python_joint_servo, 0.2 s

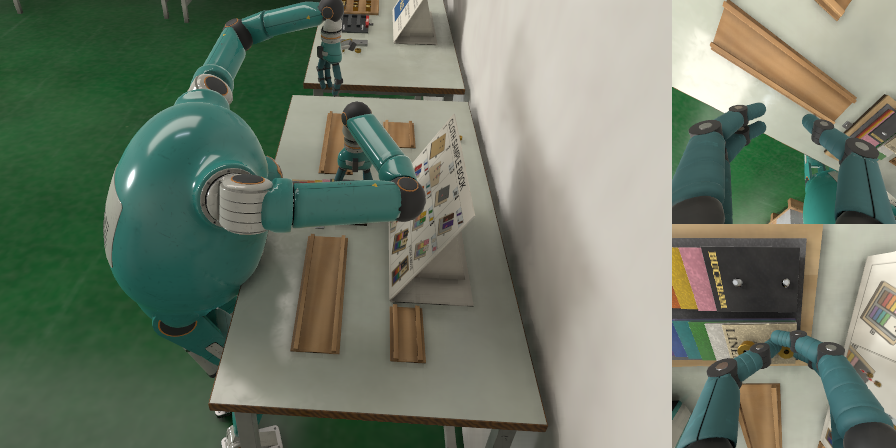R joints 99 33 -65 108 86 -98 115, 393 16 908, 0 -1 -100, 94 -35 0, 0, tips 0 -11 144, 12 -5 141, -12 16 147. L joints 80 89 -35 102 -79 109 -46, 449 381 1042, 0 0 -100, 13 -99 0, 40, tips 0 29 145, 12 -28 146, -12 -28 146. Torso joints 431. Base. Camera -58 -1113 1813, 26 72 -64, 94 -33 1
right.servo_j([1.725, 0.584, -1.134, 1.887, 1.501, -1.713, 2.005])
right.gripper.move(0.000)
right.move_thumb(0.000, -0.011, 0.144)
right.move_index(0.012, -0.005, 0.141)
right.move_middle(-0.012, 0.016, 0.147)
left.servo_j([1.389, 1.556, -0.616, 1.784, -1.373, 1.896, -0.802])
left.gripper.move(0.040)
left.move_thumb(0.000, 0.029, 0.145)
left.move_index(0.012, -0.028, 0.146)
left.move_middle(-0.012, -0.028, 0.146)
torso.move(0.431)
base.move(0.000, 0.000, 0.000)

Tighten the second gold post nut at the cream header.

right.servo_j([1.732, 0.589, -1.139, 1.885, 1.505, -1.708, 2.034])
right.move_thumb(0.000, 0.010, 0.131)
right.move_index(0.012, -0.011, 0.137)
right.move_middle(-0.012, -0.007, 0.136)
left.servo_j([1.390, 1.555, -0.615, 1.783, -1.373, 1.898, -0.802])
left.move_thumb(0.000, 0.029, 0.146)
left.move_index(0.012, -0.027, 0.146)
